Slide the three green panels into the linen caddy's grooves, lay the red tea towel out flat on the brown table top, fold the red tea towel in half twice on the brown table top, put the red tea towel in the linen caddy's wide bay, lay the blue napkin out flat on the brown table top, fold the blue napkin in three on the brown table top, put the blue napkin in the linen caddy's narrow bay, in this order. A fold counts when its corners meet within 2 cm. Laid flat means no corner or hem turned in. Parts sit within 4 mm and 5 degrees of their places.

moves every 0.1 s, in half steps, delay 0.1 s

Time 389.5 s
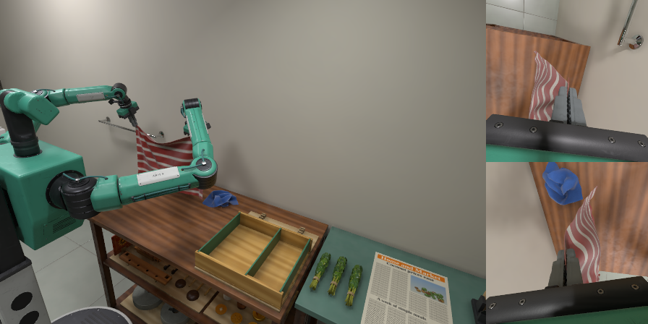C524 R451623588502592538453535419002e472613485 L355623644518594530547465581002e255583602

R517504543 L512504546503500498500
R517506543 L514504545
R517506543 L514504545
R517506543502500499500 L514508545502500499500
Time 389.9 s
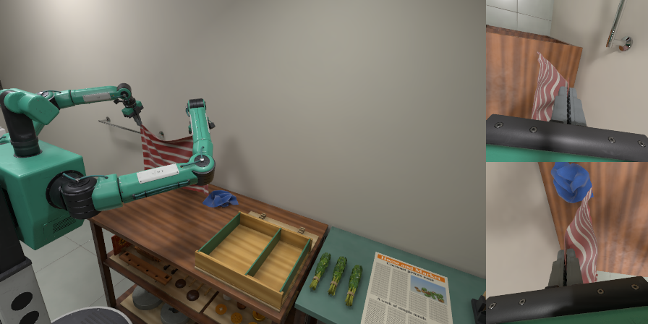C524 R455624598502592539453536419002e469613492 L358624655518593531547464581002e260585603

R516510541503500498500 L511512544
R514516536 L510516538
R506528519 L505528520502500499500
R498540501 L499538503
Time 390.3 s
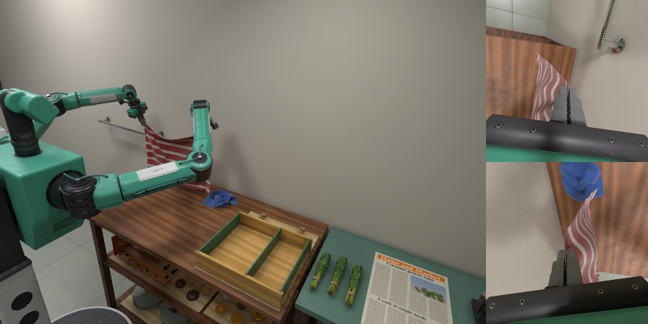C524 R459628607503592540453537420002e465613498 L360627664519593532546463581002e266588605

R491542484 L491542484
R487538473 L486538476
R483530466 L481532467e477508499
R480528461 L480528461
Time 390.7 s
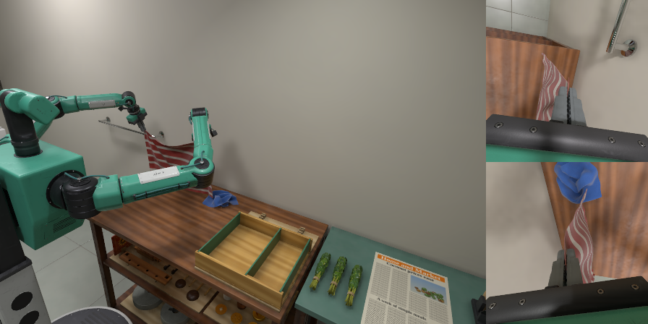C524 R457637603503591541453537420002e467618495 L359637661519593532546463580002e263591606

R479524459 L481522458
R481522458 L481522458
R481524458 L479524459
R479524459 L481526458
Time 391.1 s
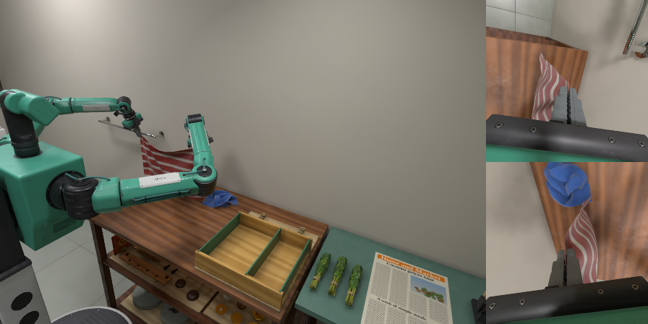C524 R453642595503591541453538420002e471622488 L355642653519593533546462580002e256592605

R481528462500500500500 L480528461
R482530464 L479530463502500499500
R481532467501500497500 L479532463
R483532466 L482532464
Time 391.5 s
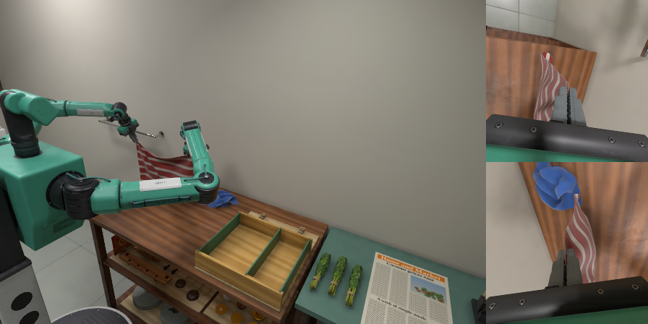C524 R449649587504591541453538420002e474626481 L351649645519592533546461580002e250594604

R483532466 L483532466e486508499
R483532466500500500500 L484534468
R481534467501500497500 L483534466502500499500
R483532466 L482534464
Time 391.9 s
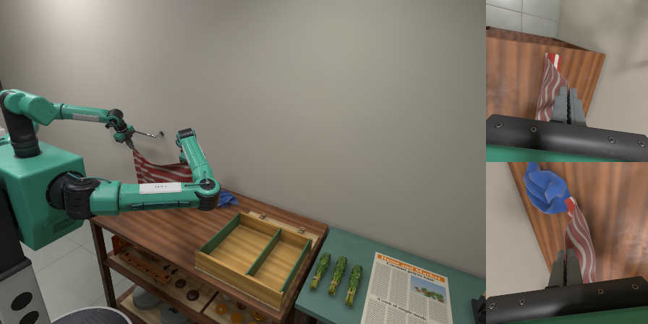C524 R446656580505591541454539420002e475629474 L347656638519592533546461580002e245596604

R480534465 L480532465
R482532464 L481534467
R483534466499500498500 L481534467502500499500
R483534466501502497500 L481534467
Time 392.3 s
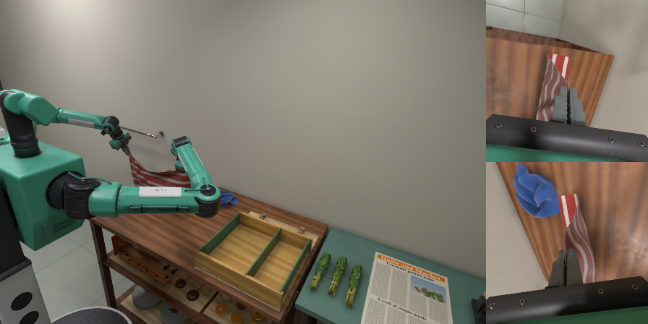C524 R442663573506591542454540421002e477632468 L344664631520592534546460580002e241599604

R481532467 L481532467e490508499
R480532465 L484532468
R482532464 L483532466502500499500
R485534465501500497500 L483534466
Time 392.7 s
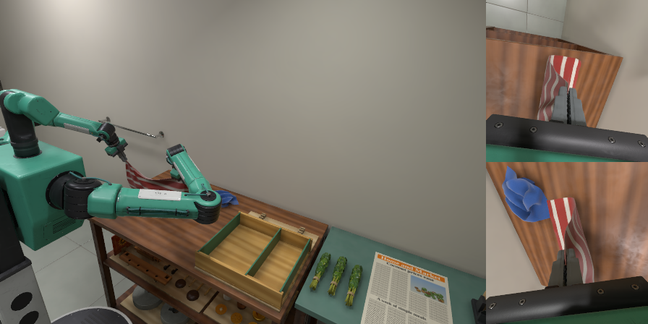C524 R438671566508590542454541421002e477635463 L340671624521591535546459579002e238601603

R483534466 L481532467
R481534467 L481532467502500499500
R481532467 L482532464
R483532466501500497500 L482534464
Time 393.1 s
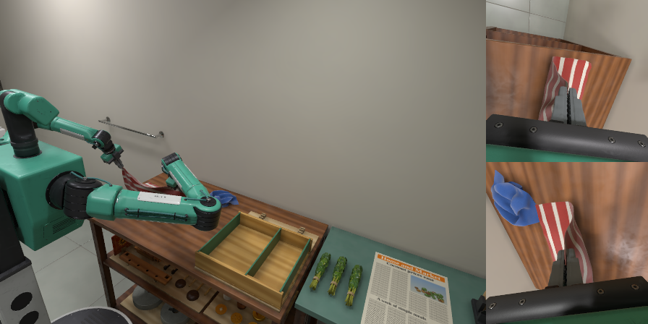C524 R435679559509590543454542421002e477638457 L337678617521591536545458579002e235605603

R483534466 L483534466502502499500
R482534464 L483534466e498514501
R480532465502502499500 L483534466
R483534466501502497500 L483534466502500499500
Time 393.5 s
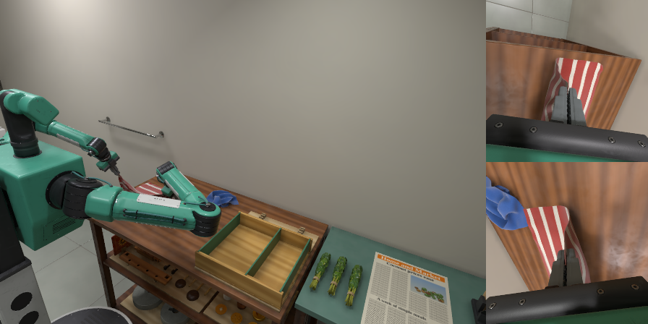C524 R432686552510590543455543422002e477640452 L333686610522590537546457578002e233609603

R483536466 L481536467
R481532467 L482534469
R481532467501500497500 L483534466
R483532466 L483532466502500499500
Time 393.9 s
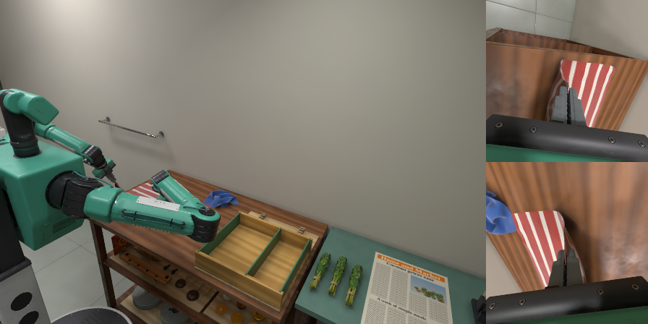C524 R428693545511589543455543422002e477643447 L330694603522590538545456578002e232613603

R483534466e499506482 L483534466e504518502
R483534466502500499500 L483534466502500499500
R483534466 L483534466
R483534466501502497500 L481534467
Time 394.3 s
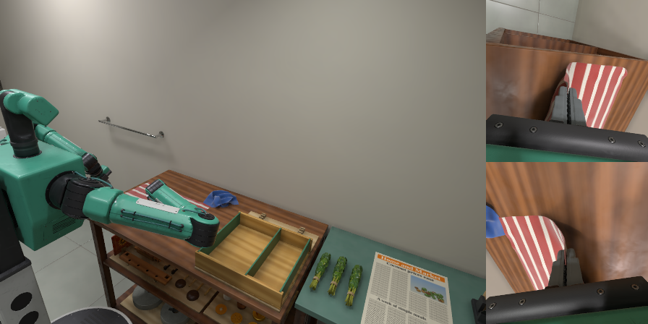C524 R425701538513589544455545423002e476645443 L327701596523589539545455577002e232617603

R481532467 L481532467502500499500
R481532467 L481532467
R483534466501500497500 L481534467502500499500
R482534464 L481534467e510526501
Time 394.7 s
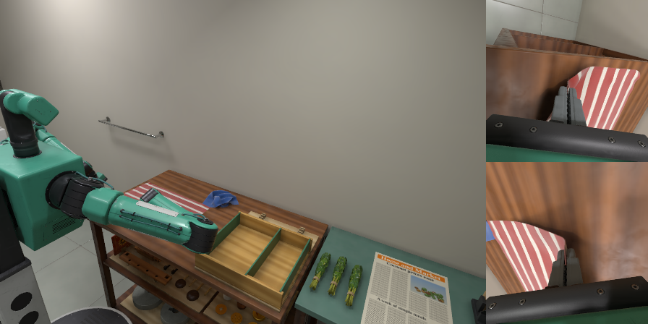C524 R421709532514589544455545423002e475648439 L323709589523589539545454577002e232623603

R483532466e495512487 L483534466
R483530466 L484532463502500499500e499540498
R480528465502500499500 L481528462e488552491
R478528462 L477528460
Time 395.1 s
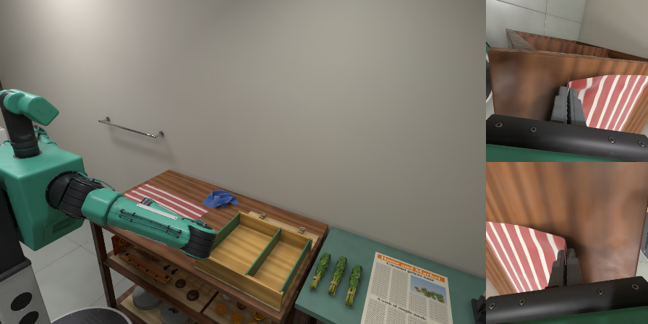C524 R418716524515588545455546423002e474651436 L319716582524588540544453576002e233630603

R479522463 L479522463
R482518464 L483518466
R486514471 L484514472
R487512477 L487512477
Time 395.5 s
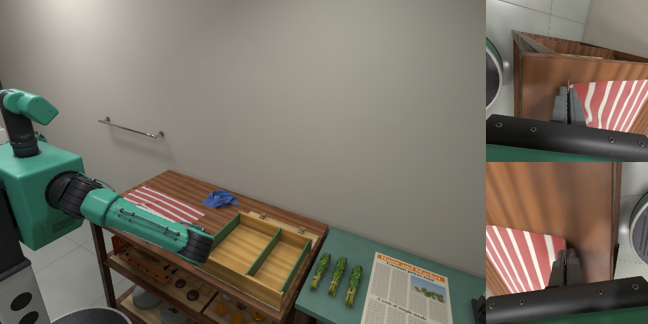C524 R414720517515588545455547424002e473653432 L315721575524588541544453576003e231638602

R489508485e492516491 L490508483
R494506490e488524484 L494504490
hold
hold
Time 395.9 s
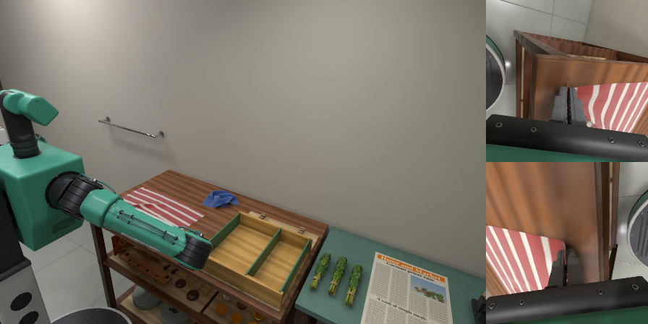C524 R412722515516588545456547424003e471656429 L314722572524588541544453576003e231641601

L499500498
R499504498
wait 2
R502502496
R504502495 L498500501
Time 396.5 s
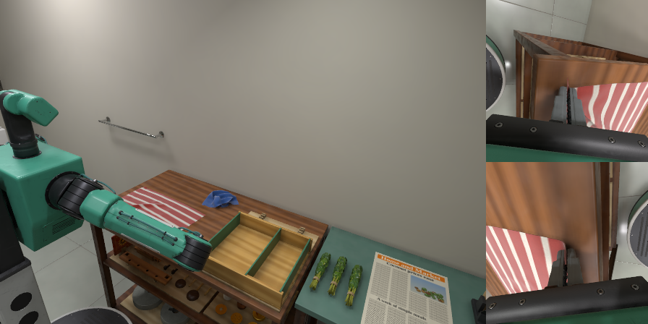C524 R412722514516588545456547424003e471656428 L314722572524588541544453576003e231641601

R507502496 L498500504
R509502495 L496500505
R510502497 L496500505
R508502498 L496500505
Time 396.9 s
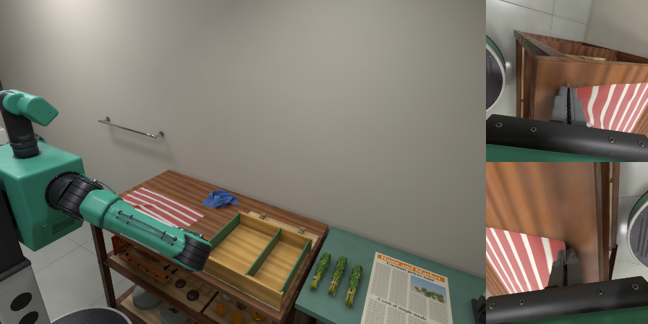C524 R414722514516588545456547424003e471655427 L313722573524588540544453576003e230641601

L498500504
hold
R502502499
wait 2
R502500499499500498514 L500498500500500500514
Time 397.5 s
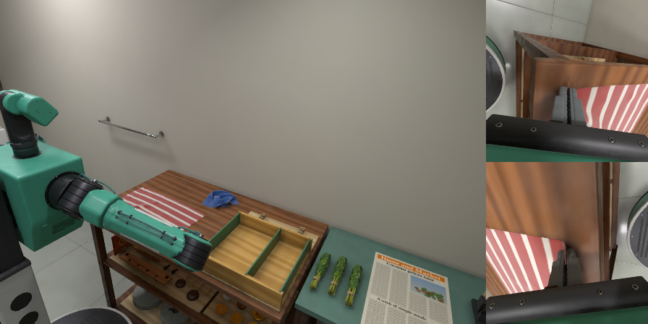C524 R415722514515588545456547424003e471654426 L313722573524588540544453576003e230640601

L500496500
R498500497498502501500 L499494498
R500500496
R503500494497500502500 L492498498498500501500
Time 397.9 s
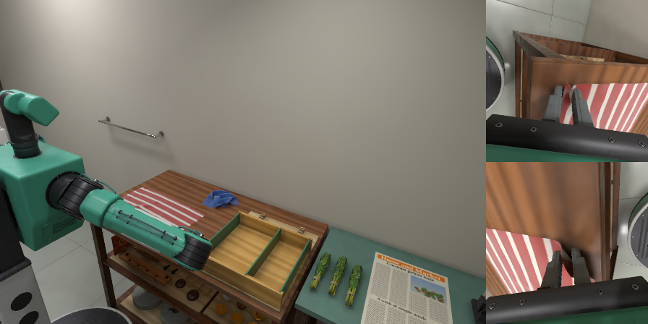C524 R415721514516588545455547424016e471654426 L313721574524588541544453576016e229640601

R507498489494500501500 L488498502497500502500e478496490
R519496485488502500500 L480498509491500505500e460492482
R525492483482504501505 L471496514488500507504
R531486485478504501500 L467490519484500509500
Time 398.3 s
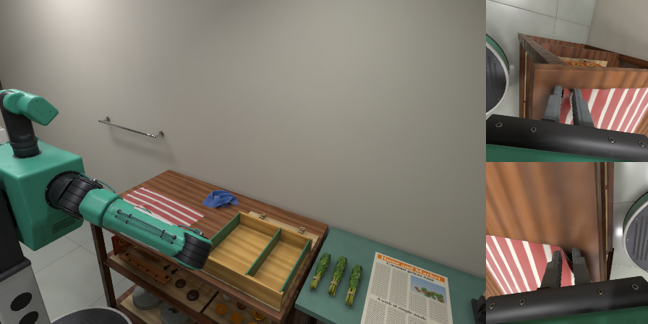C524 R418721512516591539455542421019e472651425 L310721575521591537546458578017e225639599

R532478491476504502500 L469482522483500510500
R525468500478502506500 L481472523483500510500
R516462507482502508500 L493464520484500509500
R512458509486500508500 L503458517484500509500
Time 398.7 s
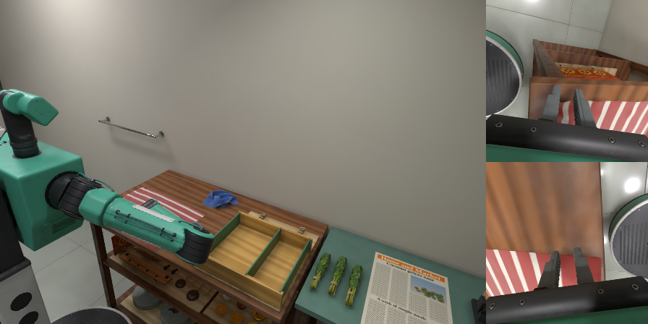C524 R424716511514596524452527417022e473647426 L305717580515596525548471583021e216631594

R513458511486500508504 L505458518485500511504
R513458511484500509500 L504456516485500511500
R511460512485500511505 L503456517484500509503
R510460510486500508500 L503456517484500509500
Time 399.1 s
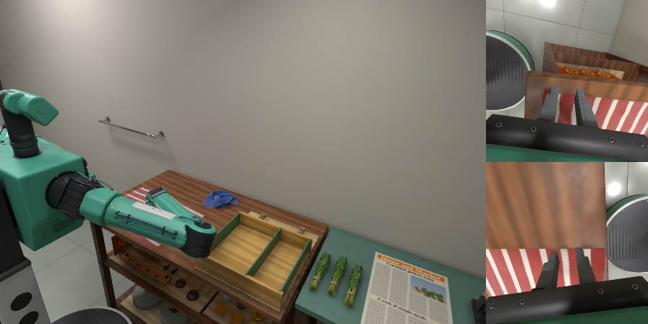C524 R427707513507599513450515414028e475644430 L306708584508599514550484585028e215625595

R510458510486500508500 L504458516484500509500e513470506
R510460510488500507500 L505460513486500508500
R509466508490500506500 L504466511488500507500
R505478504491500505500 L502476508491500505500
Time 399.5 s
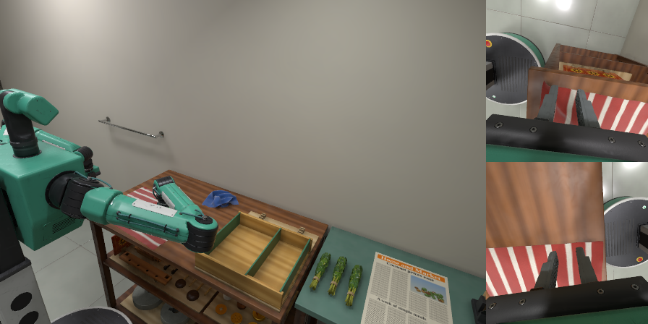C524 R429699516502600503450504414028e476642434 L307699587502600503550496586028e217619595

R502486503495500503505 L500484504496500505506
R500494500
R499498498500500500497 L499496498
L499498498500500500497
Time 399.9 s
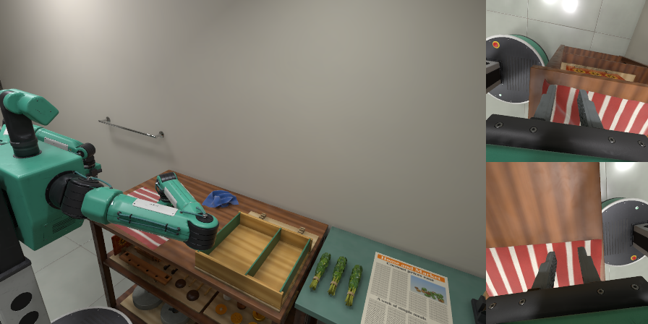C524 R430696517500600500450500414031e476641436 L307697588500600500550500586034e218618596

R499498498
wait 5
R499500498 L499500498
R501500497
hold
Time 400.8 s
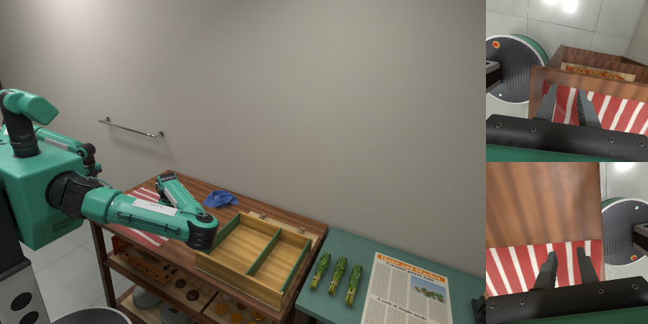C524 R430696517500600500450500414030e476641436 L307697588500600500550500586031e218618596

hold
hold
R493500508500496500500 L500498496500502500500
R488500519500492500500 L500500496500508500500
R479500535501486497500 L502502495500516500500
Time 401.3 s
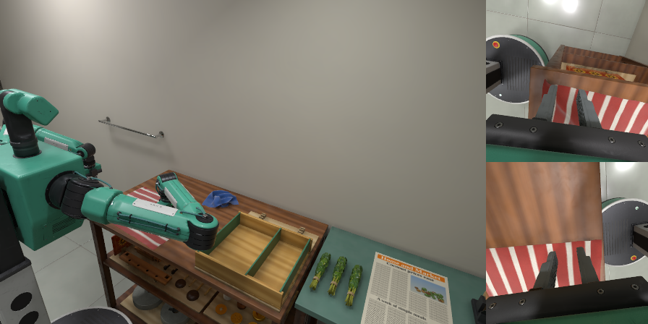C524 R429697517500600500451500413030e476641437 L308697588500600500551500586031e218618596

R470500552501482497500 L502502492500522500500
R460500567501476497500e497522596 L504502491500526500500
R456500576501470497500 L505502488502530499500
R453500579501470497500 L505504488500534500500
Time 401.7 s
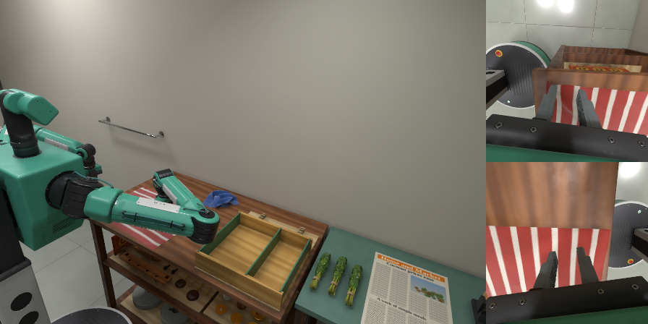C524 R423697528501600500463501407030e476646451 L308697587500600500563500578031e219618597

R452502578501470497504 L504504486500534500500
R454502577502470496500 L504504486500532500500e508496507
R453502579502470496500 L506504485499532498500
R452502578502470496500 L506504487500532500500
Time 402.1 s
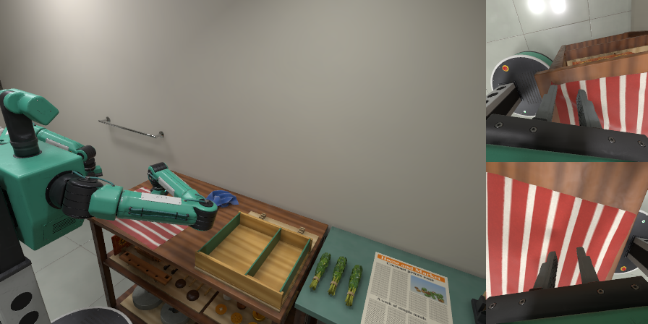C524 R414698545503600501485501401030e472650474 L309699584500600500580500560031e221618598

R452502578502470496504 L506504487500532500500
R454502577501470497500 L505504488500532500500
R454500577501470497497 L505504488500532500500
R455500578503470498500 L505502488500534500500
